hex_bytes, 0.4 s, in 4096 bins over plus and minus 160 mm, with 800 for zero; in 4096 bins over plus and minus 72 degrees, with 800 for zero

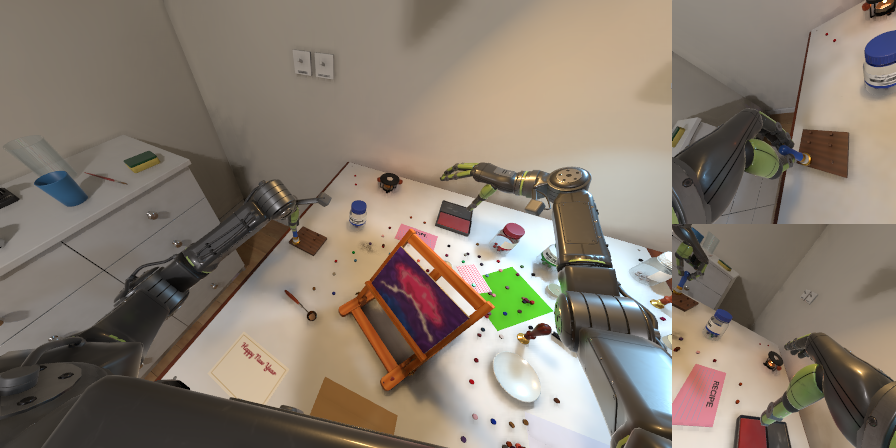R 355 425 505, -35 87 35, -63 -50 59, 96, tips 15 -12 123, 21 106 124, 4 106 125, -13 107 122, -28 104 102. L -127 499 445, -2 100 0, 14 0 -99, 6, tips 16 -35 124, 24 -56 126, 5 -56 125, -10 -40 62, -21 -40 56. Base. Head 10 48. Camera 592, 0 74 67, 100 0 0

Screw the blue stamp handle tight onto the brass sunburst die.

8008008008008008000008008008008008008008008008008008008008008008008097E97F7800800800FFF8008008007FF8067F48008008008017F67D47F77F47D4800800800800800
